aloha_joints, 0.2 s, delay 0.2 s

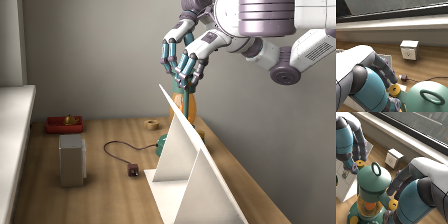R joints 34 46 5 111 76 -91 -3, 599 -364 261, -14 24 -96, 86 50 0, 33, tips 21 31 153, 33 85 154, 9 85 155. L joints 104 3 -97 105 54 -108 149, 599 -207 259, 20 -19 -96, -71 -71 0, 33, tips 21 -31 153, 34 -85 155, 9 -85 155. Torso joints 525. Base. Camera 823 1136 598, -11 -95 -30, -99 11 3
[1.822, 0.060, -1.689, 1.840, 0.939, -1.883, 2.606, 0.28, 0.021, -0.031, 0.153, 0.034, -0.085, 0.155, 0.009, -0.085, 0.155, 0.588, 0.808, 0.085, 1.944, 1.322, -1.581, -0.052, 0.28, 0.021, 0.031, 0.153, 0.033, 0.085, 0.154, 0.009, 0.085, 0.155, 0.525, 0.000, 0.000, 0.000]

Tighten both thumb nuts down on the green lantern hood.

[1.822, 0.060, -1.689, 1.840, 0.939, -1.883, 2.606, 0.13, 0.022, -0.039, 0.153, 0.034, -0.076, 0.155, 0.009, -0.076, 0.155, 0.589, 0.808, 0.085, 1.944, 1.322, -1.582, -0.053, 0.13, 0.021, 0.039, 0.153, 0.033, 0.075, 0.155, 0.009, 0.075, 0.155, 0.525, 0.000, 0.000, 0.000]
